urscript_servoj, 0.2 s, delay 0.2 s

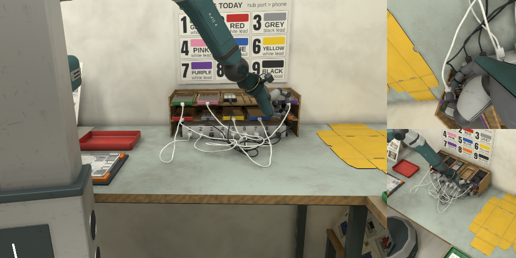R joints 73 66 79 -16 -172, 266 -730 946, 21 -98 -5, 10 8 -99, 0, tips 19 36 106, 21 55 108, 6 45 63. Torso joints 759. Base. Camera -713 -262 1178, 95 -14 -29, -15 -99 -3
servoj([1.2693, 1.1593, 1.3767, -0.2707, -2.9948])
rq_move(255)
set_thumb([0.019, 0.036, 0.106])
set_index([0.021, 0.055, 0.108])
set_middle([0.006, 0.045, 0.063])
set_torso([0.759])
set_base([0.000, 0.000, 0.0000])

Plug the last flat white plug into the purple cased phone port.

servoj([1.2643, 1.1637, 1.3677, -0.2688, -3.0035])
set_thumb([0.020, 0.044, 0.103])
set_index([0.021, 0.045, 0.101])
set_base([0.000, 0.000, 0.0004])
